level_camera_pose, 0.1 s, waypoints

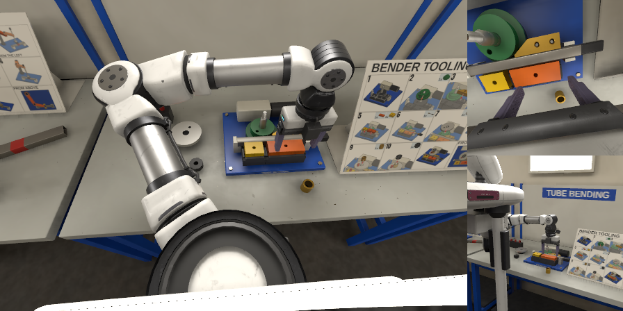R 166 418 317, 1 100 1, 99 -1 11, 88. Base. Head -4 56. Camera 513, 0 83 56, 100 0 0
R541605329501600501599499511088 B500500500 E500500

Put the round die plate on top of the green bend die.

R501603341499600501599500517110 E498498
